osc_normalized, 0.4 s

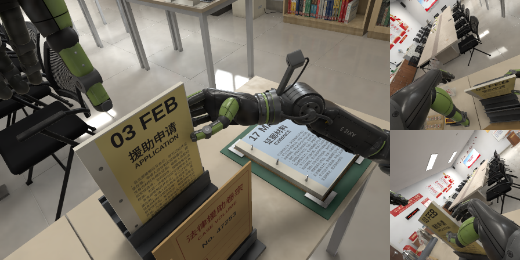R 510 -125 269, 25 97 0, 96 -25 14, 36, tips 15 21 124, 21 72 125, 4 72 125, -12 73 121, -27 75 109. L 515 30 450, 0 0 -100, -100 0 0, 96, tips 15 12 123, 21 -106 124, 4 -106 125, -13 -107 122, -28 -104 102. Camera 270 132 567, 49 -57 -66, -83 -53 -16

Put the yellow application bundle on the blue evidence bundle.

[0.009, 0.032, 0.000, 0.000, 0.000, 0.000, 0.48, 0.004, 0.054, -0.010, 0.000, -0.030, -0.006, 0.000, -0.022, -0.003, 0.000, -0.023, 0.000, 0.000, -0.015, 0.000, 0.000, 0.000, 0.000, 0.000, 0.000, 0.000, -1.00, 0.000, 0.000, 0.000, 0.000, 0.000, 0.000, 0.000, 0.000, 0.000, 0.000, 0.000, 0.000, 0.000, 0.000, 0.000]
